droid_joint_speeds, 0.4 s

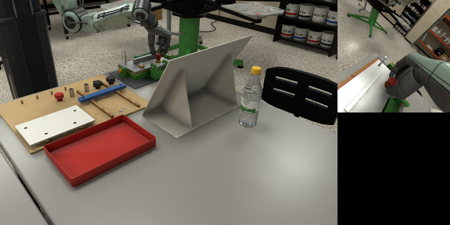R joints -15 24 85 35 -96 -65, 586 260 1000, 1 0 -100, 5 100 0, 26, tips 20 32 149, 31 77 150, 8 77 150, -13 51 67. Torso joints 790. Base. Camera 1441 -847 1502, -50 70 -51, 81 59 1

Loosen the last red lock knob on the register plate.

[-0.06, -0.22, 0.35, -0.28, 0.31, 0.73, 0.61, -0.003, -0.022, 0.000, 0.000, 0.025, 0.000, 0.000, 0.032, 0.000, 0.000, -0.005, 0.016, 0.000, 0.000, 0.000, 0.000]
